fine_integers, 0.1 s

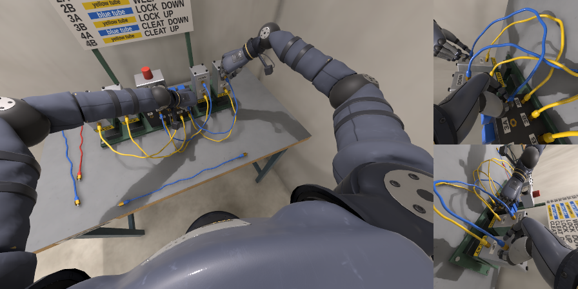R 674 -250 207, 48 2 -88, -3 100 0, 13, tips 15 27 125, 15 66 126, 7 44 72, -10 40 66, -22 40 58. L 656 -49 109, 59 6 -81, -11 99 -1, 0, tips 17 -35 124, 16 -56 125, 7 -45 62, -10 -43 56, -22 -42 51. Base. Camera 114 -21 605, 50 -16 -85, -30 -95 0
67432,-25001,20700,-425,26375,133,1303,1478,2727,12463,1496,6641,12568,665,4418,7208,-1008,4029,6599,-2192,3997,5839,65557,-4912,10919,-1379,25059,351,46,1736,-3507,12434,1638,-5605,12499,682,-4500,6246,-1021,-4275,5608,-2171,-4188,5102,0,0,0

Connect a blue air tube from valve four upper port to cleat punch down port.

67546,-24994,20615,-428,26388,142,1268,1495,2728,12469,1481,6605,12564,647,4415,7438,-1007,4030,6607,-2094,3901,6002,65789,-4866,10696,-1402,25060,366,0,1731,-3450,12418,1621,-5712,12493,678,-4504,6240,-1032,-4286,5574,-2122,-4143,5132,3,0,1
